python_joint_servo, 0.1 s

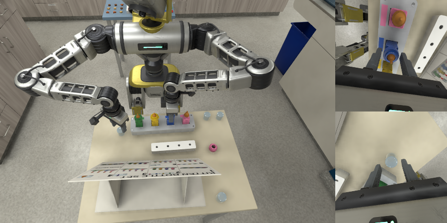R joints 72 54 -89 134 -108 88 118, 301 -171 901, 1 0 -100, -61 -80 0, 50. L joints 99 27 -109 133 -95 74 -166, 270 68 932, 1 0 -100, 100 -3 1, 46. Torso joints 433. Base. Camera 747 8 1614, -59 6 -81, 7 100 2
right.servo_j([1.254, 0.939, -1.553, 2.335, -1.877, 1.528, 2.052])
right.gripper.move(0.050)
left.servo_j([1.727, 0.467, -1.904, 2.316, -1.651, 1.288, -2.906])
left.gripper.move(0.046)
torso.move(0.433)
base.move(0.000, 0.000, 0.000)

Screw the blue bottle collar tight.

left.servo_j([1.722, 0.468, -1.899, 2.315, -1.653, 1.293, -2.802])
